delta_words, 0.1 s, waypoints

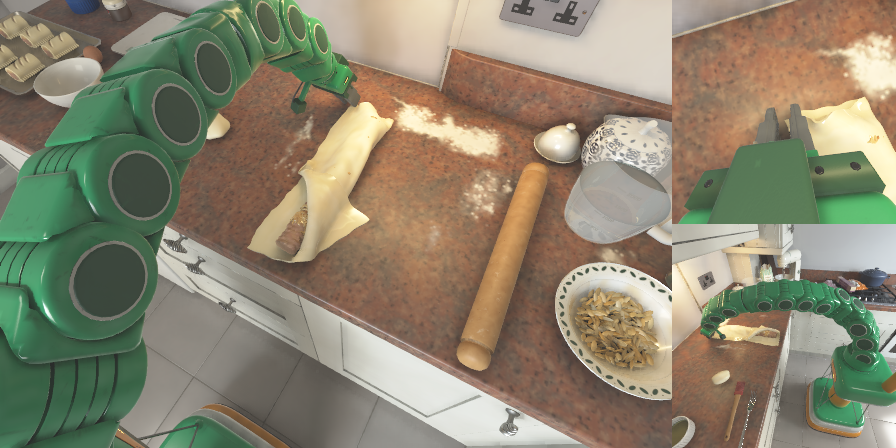R 18 547 696, 44 82 36, 77 -14 -62, 18. Camera 1481, -2 84 53, 100 3 0

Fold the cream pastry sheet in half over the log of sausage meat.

R left 3 up 1 away 2 tipaway 0
